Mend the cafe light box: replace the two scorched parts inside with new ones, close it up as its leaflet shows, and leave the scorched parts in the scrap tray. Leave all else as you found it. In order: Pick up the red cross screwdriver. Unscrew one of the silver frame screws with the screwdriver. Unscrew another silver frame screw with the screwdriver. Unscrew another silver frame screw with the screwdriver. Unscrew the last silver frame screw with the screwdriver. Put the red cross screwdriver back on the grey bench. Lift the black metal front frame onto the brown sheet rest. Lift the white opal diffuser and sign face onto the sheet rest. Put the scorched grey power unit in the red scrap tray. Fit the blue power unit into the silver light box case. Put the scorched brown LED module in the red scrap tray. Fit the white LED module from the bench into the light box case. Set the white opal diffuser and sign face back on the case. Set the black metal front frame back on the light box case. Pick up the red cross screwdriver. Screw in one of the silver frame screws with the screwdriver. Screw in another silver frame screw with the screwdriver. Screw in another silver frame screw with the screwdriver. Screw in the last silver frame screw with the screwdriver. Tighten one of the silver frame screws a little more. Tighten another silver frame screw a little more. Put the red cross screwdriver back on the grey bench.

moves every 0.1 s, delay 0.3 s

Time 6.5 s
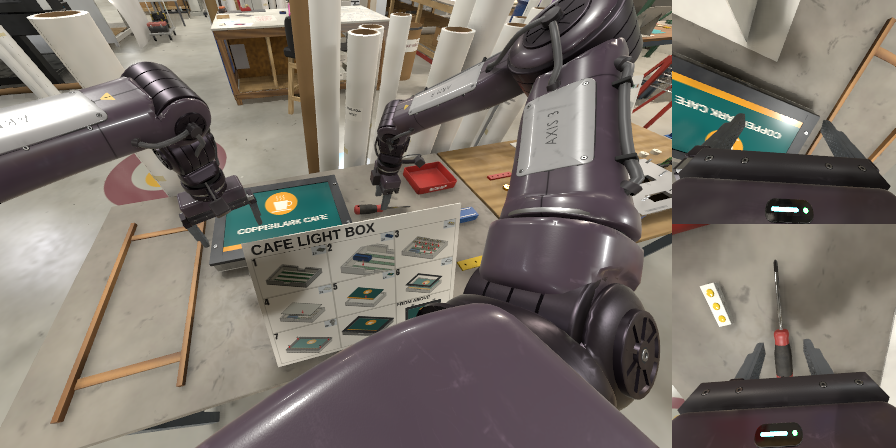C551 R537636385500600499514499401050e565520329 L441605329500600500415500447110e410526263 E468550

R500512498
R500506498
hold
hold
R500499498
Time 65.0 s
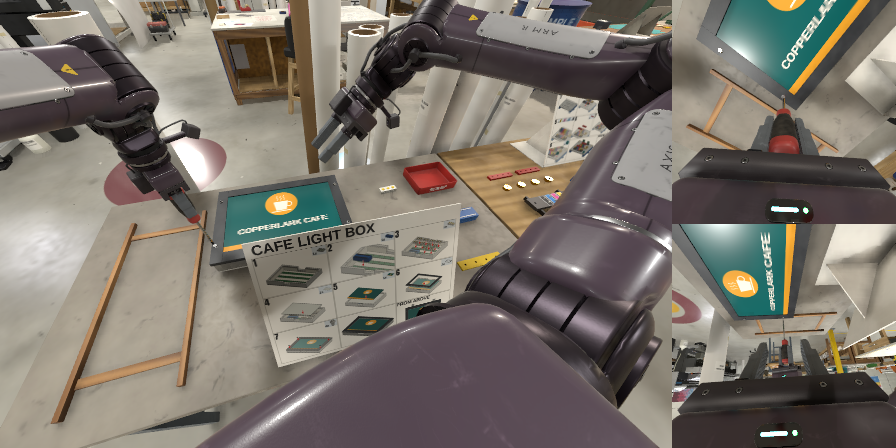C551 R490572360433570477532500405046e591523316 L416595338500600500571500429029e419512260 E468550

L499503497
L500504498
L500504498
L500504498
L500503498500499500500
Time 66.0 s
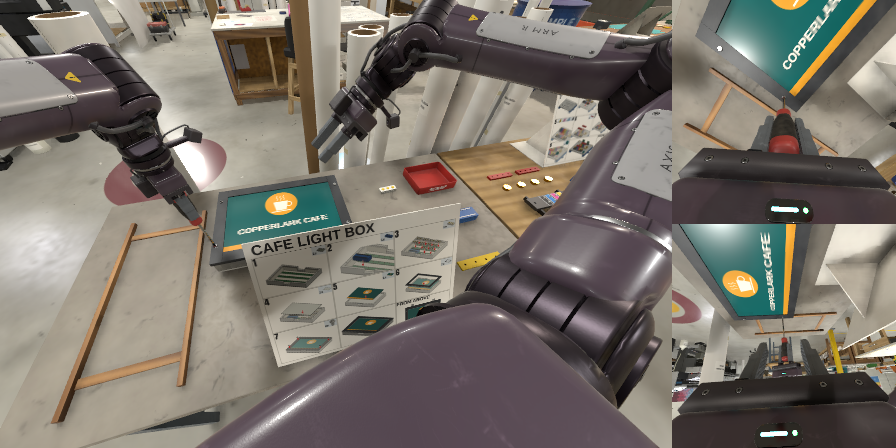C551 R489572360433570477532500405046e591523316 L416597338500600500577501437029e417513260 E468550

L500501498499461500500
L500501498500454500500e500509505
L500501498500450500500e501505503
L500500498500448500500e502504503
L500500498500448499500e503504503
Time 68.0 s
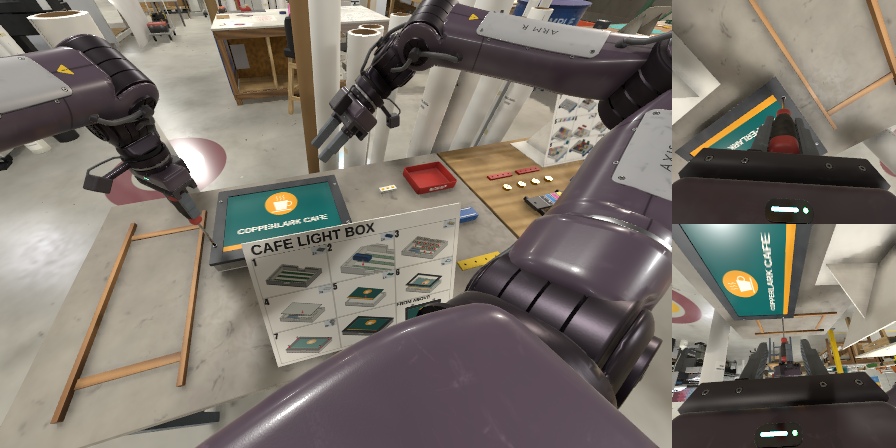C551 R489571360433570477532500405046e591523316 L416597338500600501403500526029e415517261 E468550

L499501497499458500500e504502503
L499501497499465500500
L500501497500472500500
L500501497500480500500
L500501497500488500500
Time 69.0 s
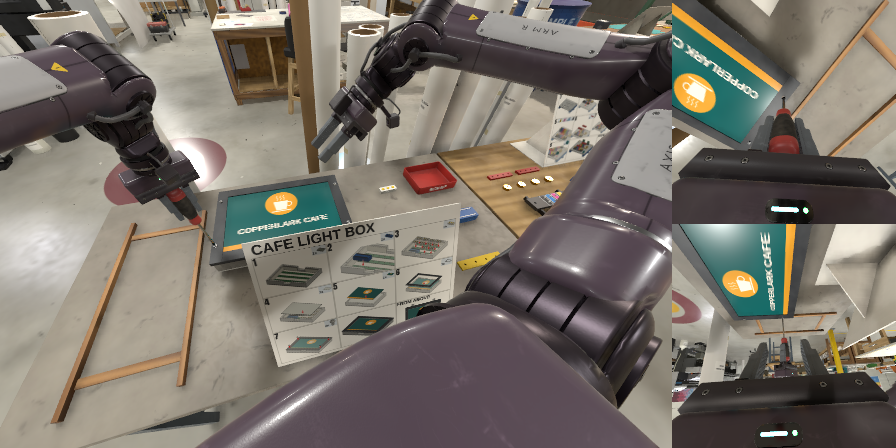C551 R489571360433570477532500405046e591523316 L416597338500600500430500429029e414519262 E468550

L499496497
L500493497
L501492497500501500500e507496502
L500495498501505500500
L499498498500510500500
L499499498500516500500
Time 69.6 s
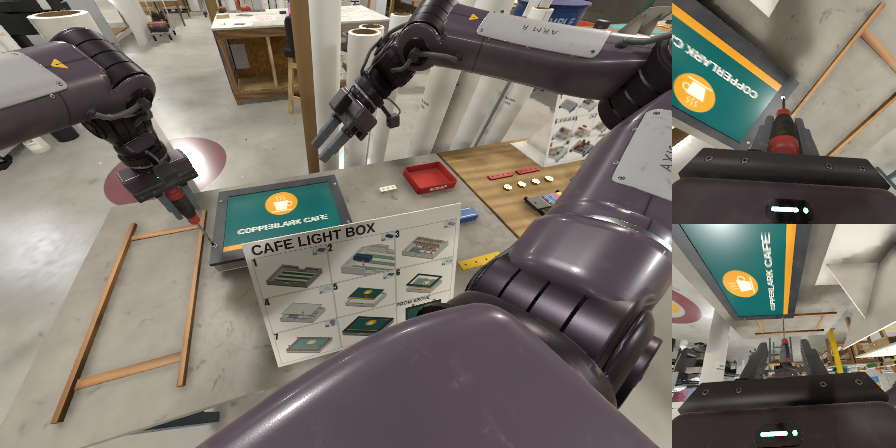C551 R490571360433570477532500405046e592523316 L416595337500600500429500429029e415517261 E468550

L500499498501523500500
L500499498500532500500
L500499498500539500500e510493501
L500500498500545500500
L500499498501549501500
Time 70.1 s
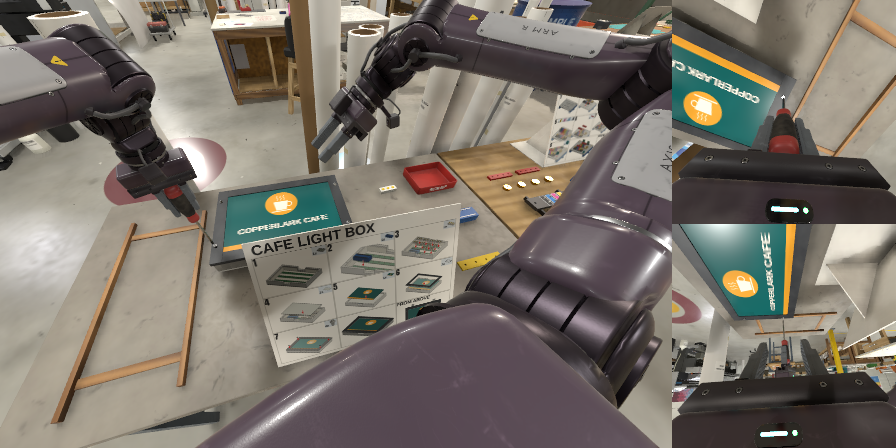C551 R490572360433570477532500405046e592523316 L416594337500600500411500454029e416515261 E468550

L500499498501550500500e505497501
L500499498500551500500e503502503
L499500498500551500500e503504504
L500500498500551500500e503503504
L500499498500551501500e503503504
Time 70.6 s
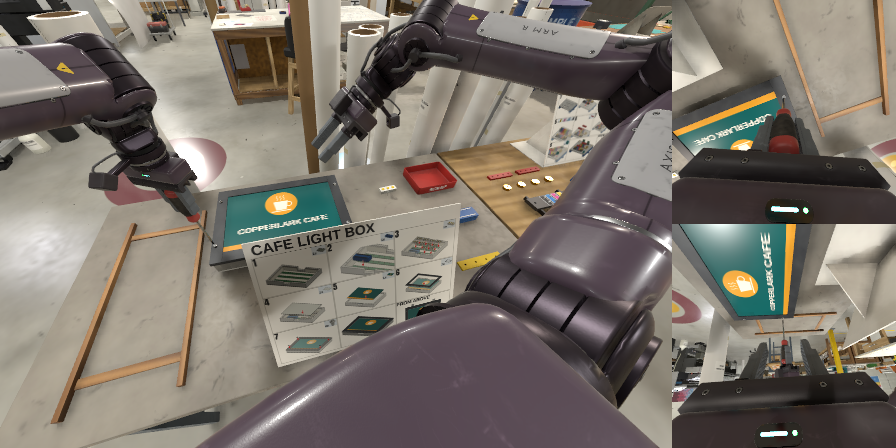C551 R490571360433570477532500405046e591523316 L416594338500600500409500541029e418512260 E468550

L500499498501551501500
L501500498500551500500e503503503
L500499498500551500500e503505505
L500499499500552500500e503504504
L500499498500552500500e503502503
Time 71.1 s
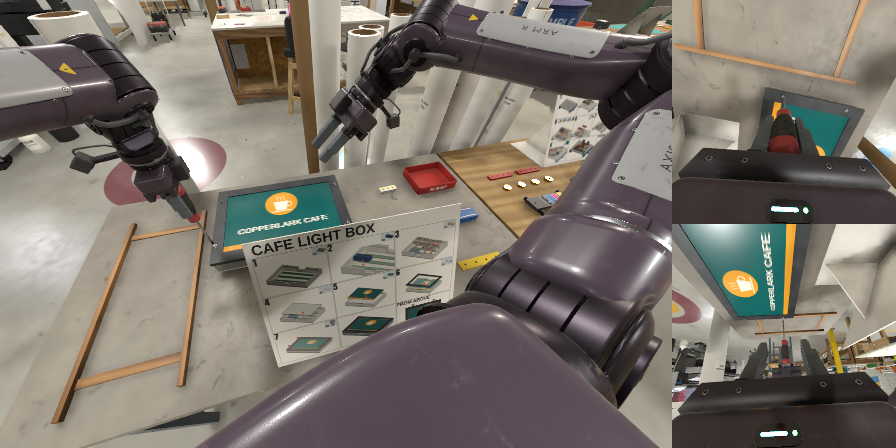C551 R490572360433570477532500405046e591523316 L416595337500600500483499599029e419512260 E468550

L501499498500551500500e503502503
L500499498500551500500e502503503
L500499497500552500500e501504503
L500499497500552500500e501503502
L500499497500551500500e502503503
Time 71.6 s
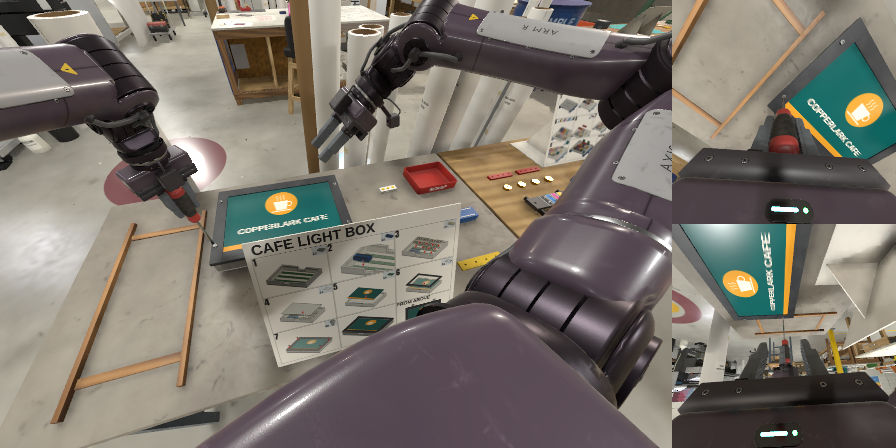C551 R490571360433570477532500405046e591523316 L416595338500600500572500569029e419512260 E468550

L500499498500550500500
L500500498500547500500e503502502
L500499497501542500500e500504503
L500499497500535499500
L499499498500528500500e502503504
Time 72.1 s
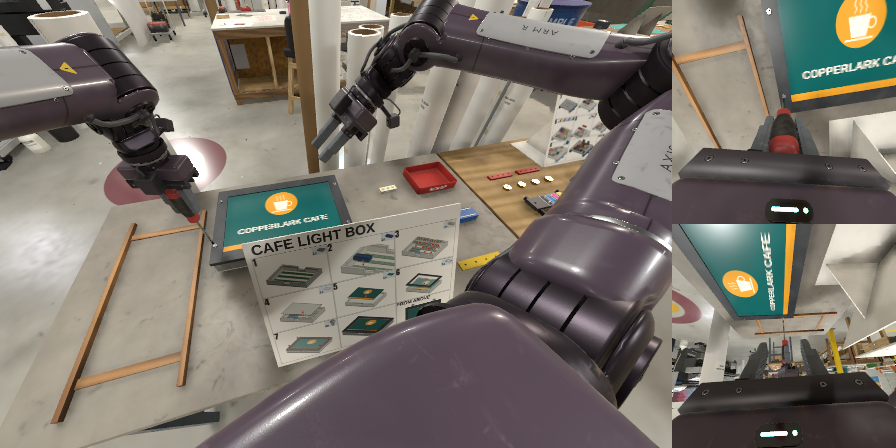C551 R490571360433570477532500405046e591523316 L416594338500600500596500471029e419511260 E468550

L499499498500520500500
L500500498500512500500
L500500498500506500500
hold
hold
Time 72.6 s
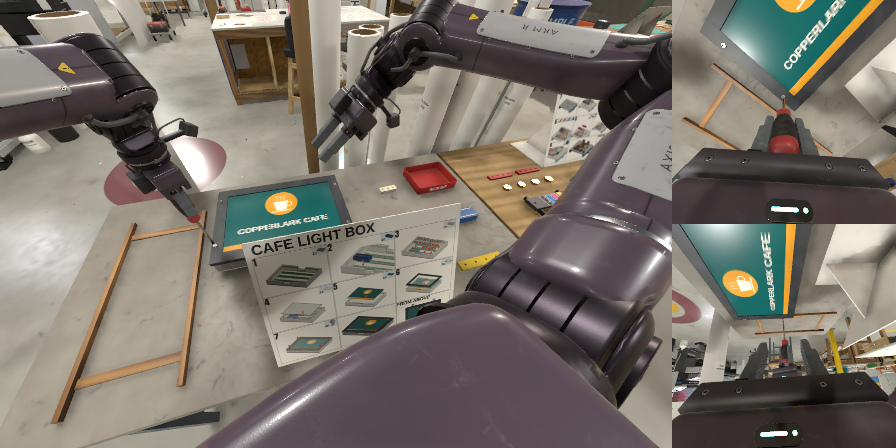C551 R490571360433570477532500405046e591523316 L416595338500600500573500432029e419511260 E468550

L500501498
L500503497
L500504497
L499503498
L499503499
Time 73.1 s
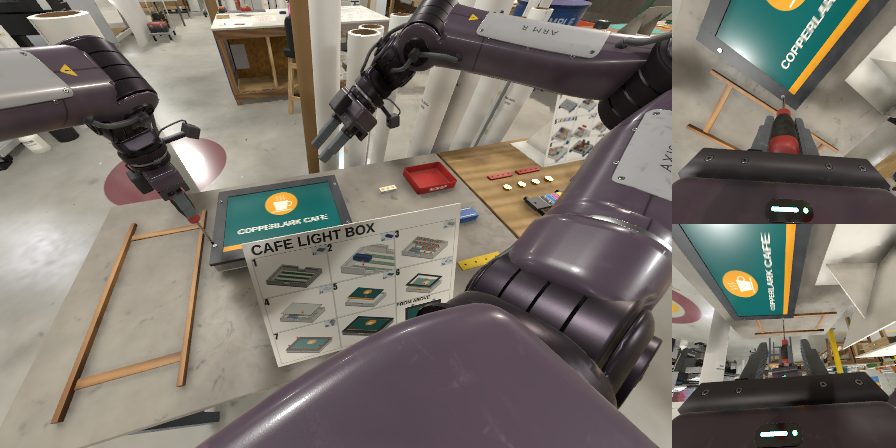C551 R490571360433570477532500405046e591523316 L416596337500600500571500429029e419512260 E468550

hold
L500504499501496500500
L499504499501491500500
L499504499501483500500
L499504499500476500500
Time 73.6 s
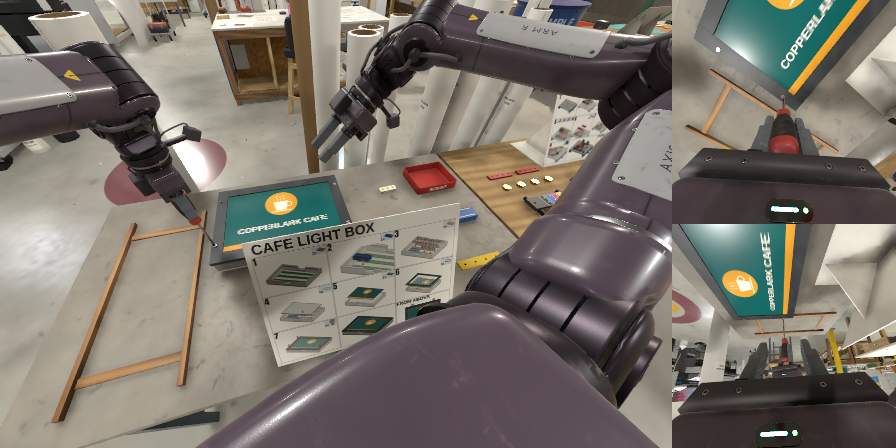C551 R489571360433570477532500405046e591523316 L416596338500600500572500431029e418512261 E468550

L499504499500468500500
L499504499501461500500
L499504498501454500500
L499504498500450500500e499507504
L498504499500448500500e502504503
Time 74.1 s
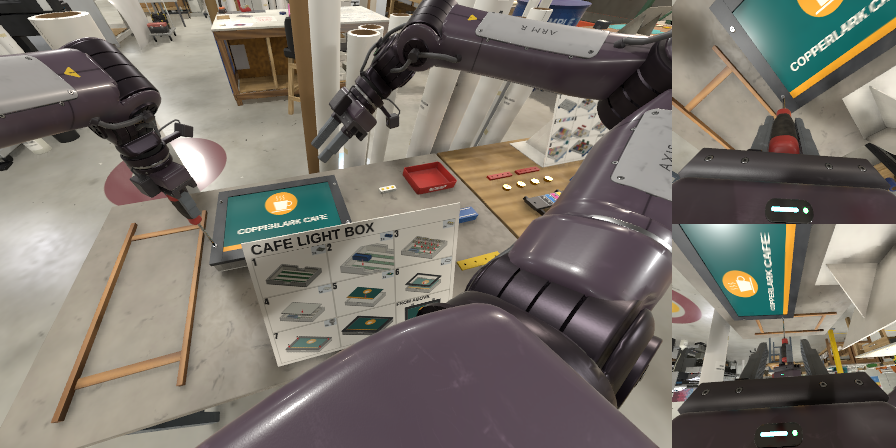C551 R489571360433570477532500405046e591523316 L416596338501600499594499467029e416516262 E468550

L499504498500448501500e502504504
L499504498500448501500e503503504
L498504498499448501500e503503504
L498504498499448500500e503504504
L498504497499447500500e503504504
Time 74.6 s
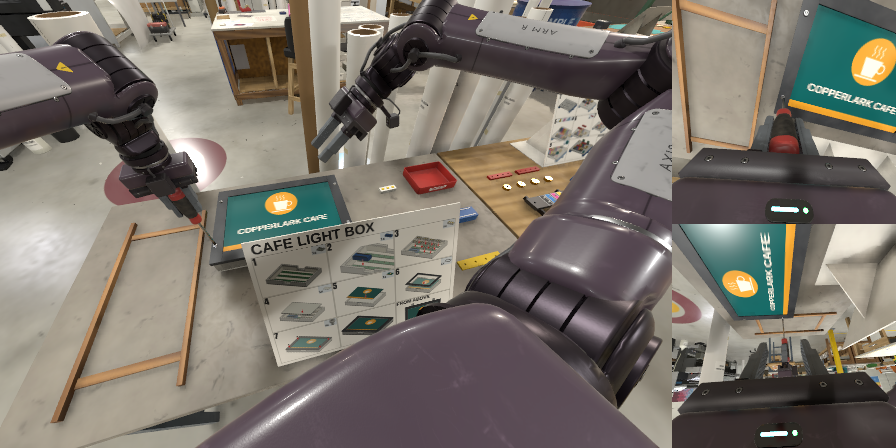C551 R489571360433570477532500405046e591523316 L416596338501600501582499557029e415517262 E468550

L499503497499447501500e503504503
L499503497499448501500e503503504
L499503496499448500500e503504504
L499503496499448500500e503504504
L499503496499448500500e504503504
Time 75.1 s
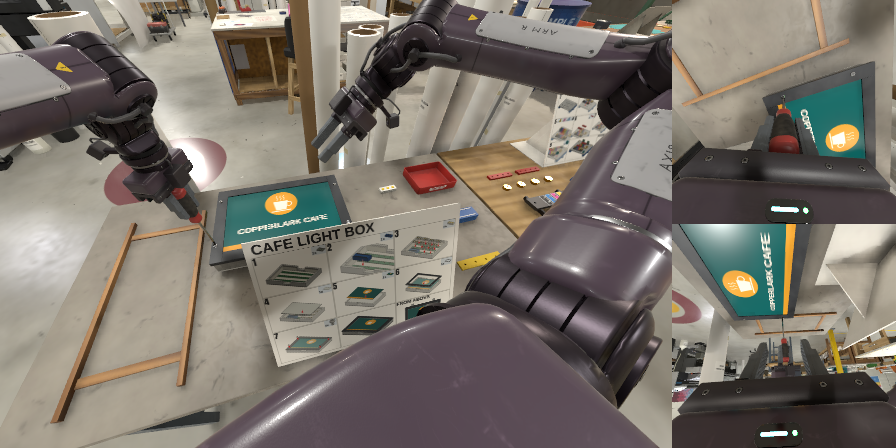C551 R489572360433570477532500405046e591523316 L416596338500600501488499599029e415517262 E468550

L500503496499448500500e504503504
L500503496499448499500e504502504
L500503496499448499500e504503504
L500503496499447499500e503504504
L500503496499448499500e502503504
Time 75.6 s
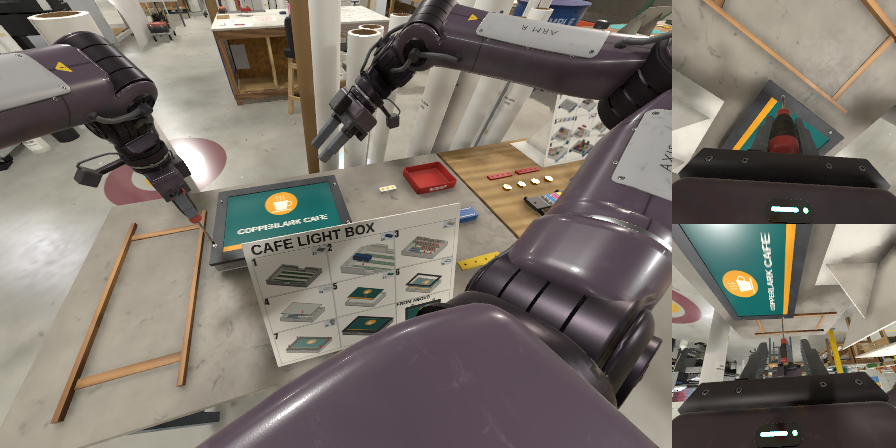C551 R489571360433570477532500405046e591523316 L415596338499600501416499554029e415516261 E468550

L501503496499452499500
L501503496500458499500e501505503
L501503496500465499500
L501503497500472499500
L500503497499479499500
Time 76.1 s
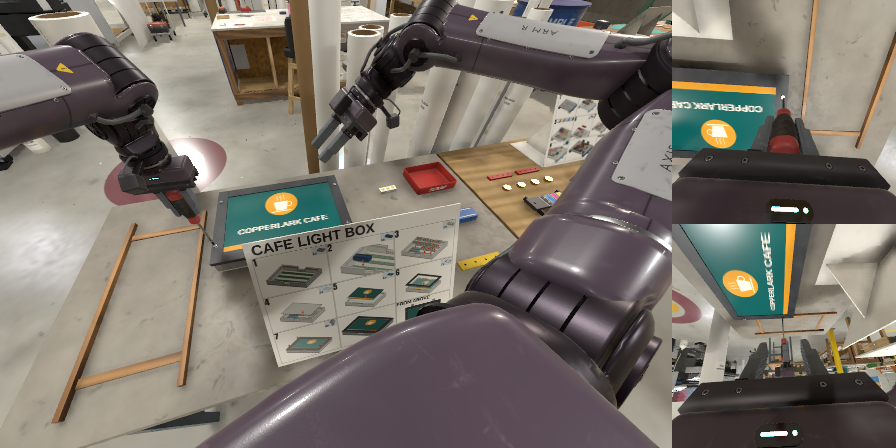C551 R489572360433570477532500405046e591523316 L415596338499600501407499464029e415517261 E468550

L500503498499486499500
L500503497500493499500
hold
hold
hold
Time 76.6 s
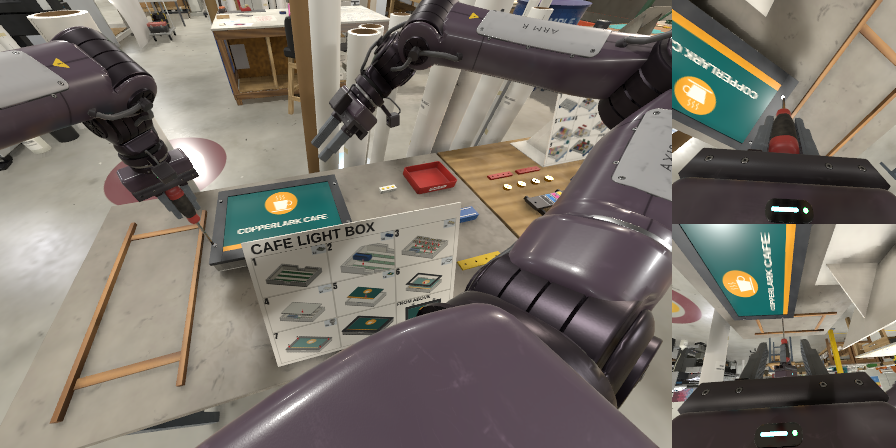C551 R489571360433570477532500405046e591523316 L415596338499600500429499430029e414518262 E468550

L501501498
L501499498e506499504
L500496498
L500494497500501500500
L500495497500504500500
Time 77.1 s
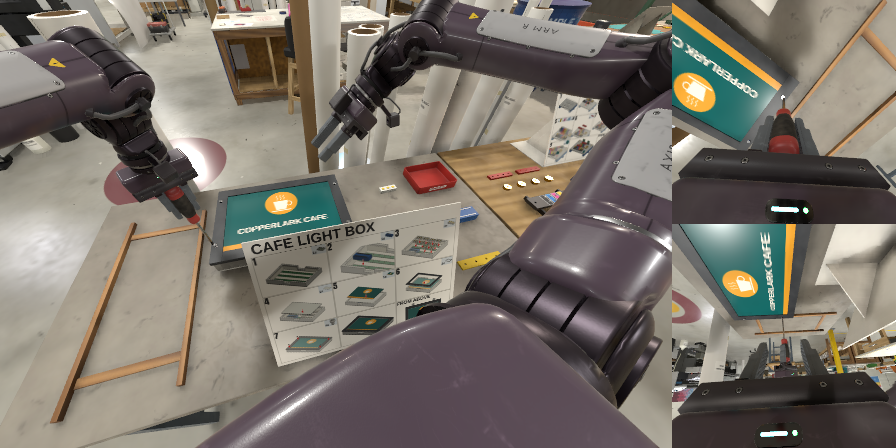C551 R490571360433570477532500405046e591523316 L416596338499600500429500429029e415518262 E468550

L500497497500509500500
L500499498500517500500
L500500498500524500500
L499499498500531500500
L500499498500538500500e508493500
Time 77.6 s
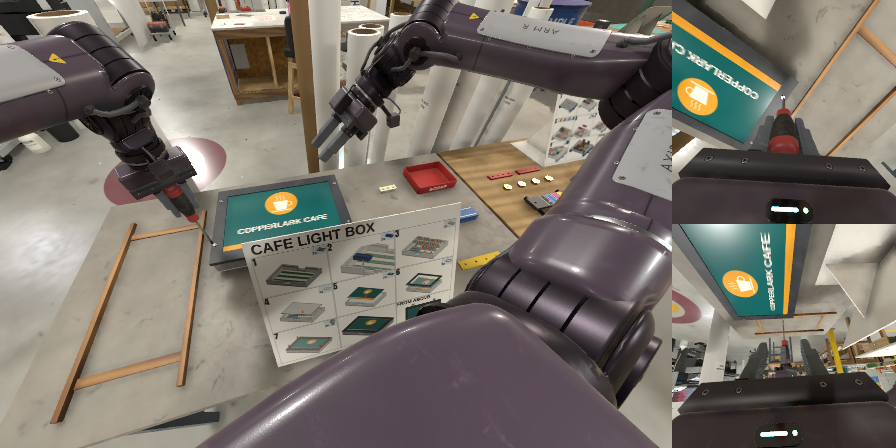C551 R490571360433570477532500405046e591523316 L416594337500600500422500437029e416516261 E468550

L500500498500545500500
L500500498500549500500
L500499498501551500500e505497501
L500499498501551500500e502501502
L499499498500551500500e503503504
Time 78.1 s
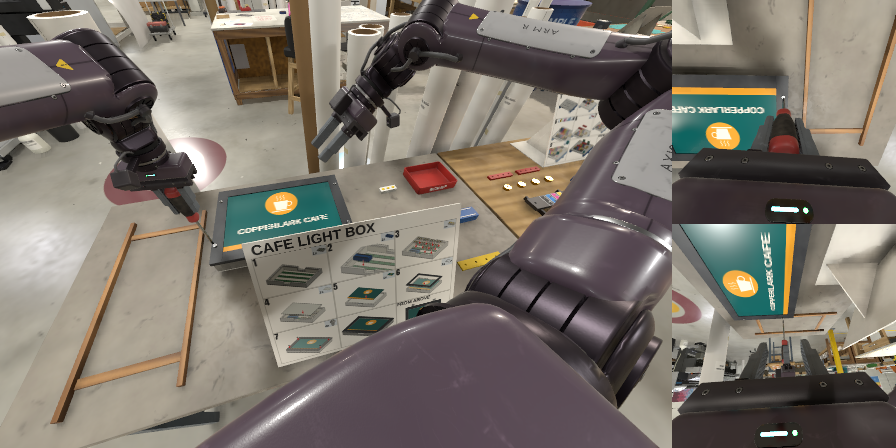C551 R490571360433570477532500405046e591523316 L416595337500600500400500504029e418512260 E468550

L500499498500551500500e504503505
L500499499500551500500e503503504
L501499499501551500500e503503504
L501499498501551500500e503503503
L500500498500552501500e503502503
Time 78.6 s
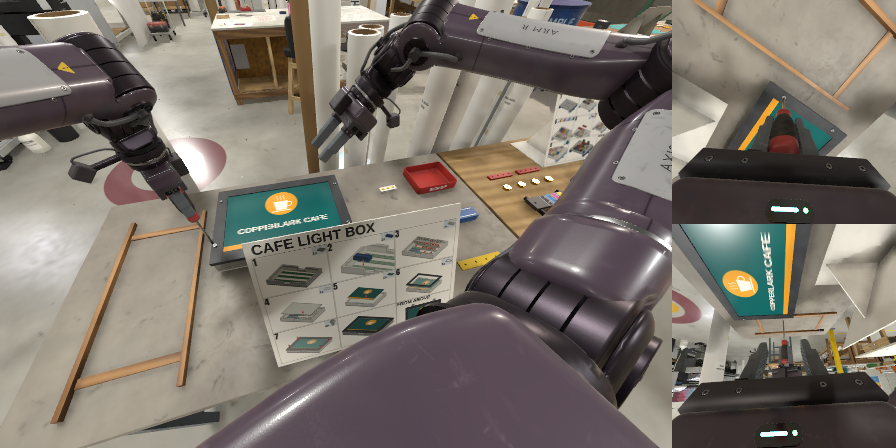C551 R490571360433570477532500405046e591523316 L416594338500600500455500589029e419512260 E468550

L500499498500552501500e503502504
L500499498500551500500
L500500497500551500500e502502502
L500499497501551500500e500505503
L500500497500551500500e501504503
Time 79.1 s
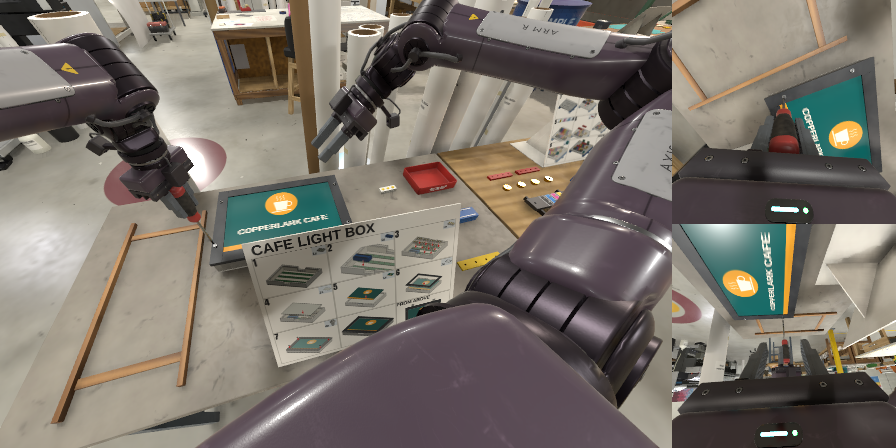C551 R490571360433570477532500405046e591523316 L416595338500600500541500591029e419511260 E468550

L500499497500552500500e502502504
L500499498500552500500e503501503
L500499497500551500500e503502503
L500499497500547500500e502503503
L499499498500542500500e502503503
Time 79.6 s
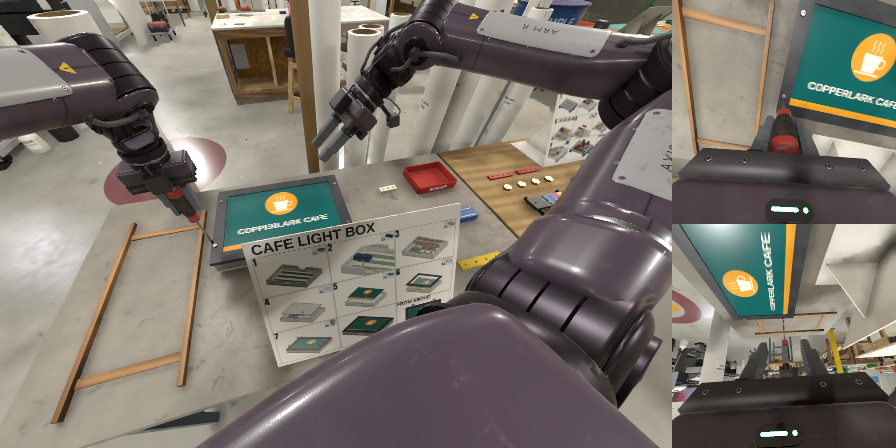C551 R490571360433570477532500405046e591523316 L416595338500600500599500516029e419511260 E468550

L499499498500534500500
L499499498500527500500e501503503
L500499498500520500500
L500500498500513500500
L500499497500506500500
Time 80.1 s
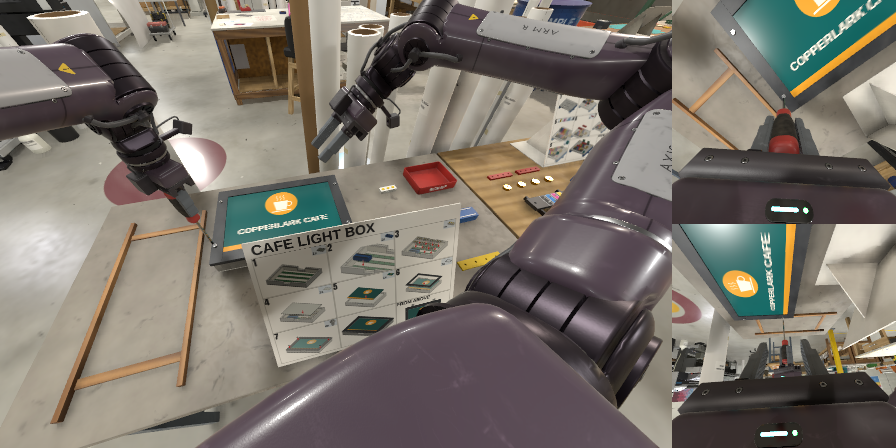C551 R490571360433570477532500405046e591523316 L416594338500600500579500438029e419511260 E468550

Le500505503
L500499498
hold
hold
L500500498
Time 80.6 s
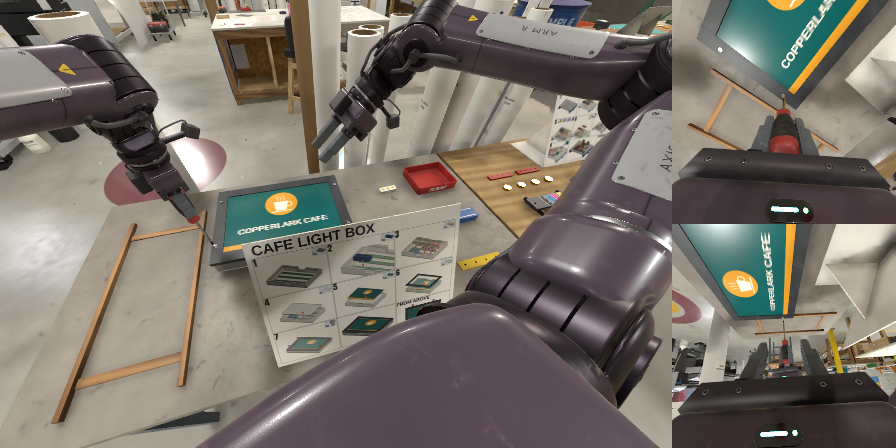C551 R490572360433570477532500405046e591523316 L416595337500600500571500429029e418512260 E468550

L500501498
L500502498
L500503498
L500504498
L500503499
